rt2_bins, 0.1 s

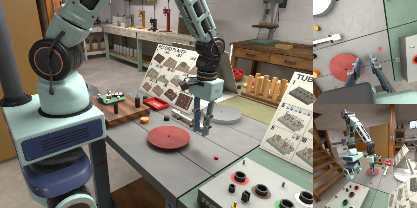R 418 -180 89, -1 1 -100, 1 -100 -1, 30. Base. Camera -134 -642 487, 56 73 -40, 79 -61 0

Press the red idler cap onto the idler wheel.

0 129 113 122 128 128 128 200 128 128 128
